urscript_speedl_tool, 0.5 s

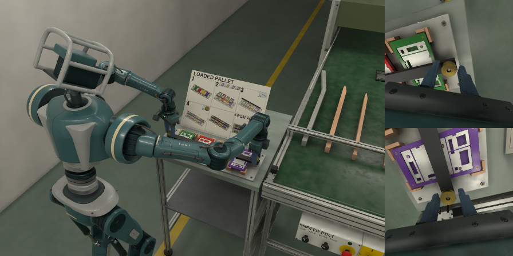R 273 1065 1171, 0 100 -1, 49 1 87, 39. L -125 1064 1368, 0 100 -1, -58 1 81, 39. Base. Camera 1121, -1 60 80, 100 1 0

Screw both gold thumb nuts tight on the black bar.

speedl(in_tool([0.000, 0.000, 0.000, 0.00, 0.00, -0.18]), a=5) # right
rq_move(255) # right
speedl(in_tool([0.000, 0.000, 0.000, 0.00, 0.00, -0.14]), a=5) # left
rq_move(255) # left
set_base([0.000, 0.000, 0.000])
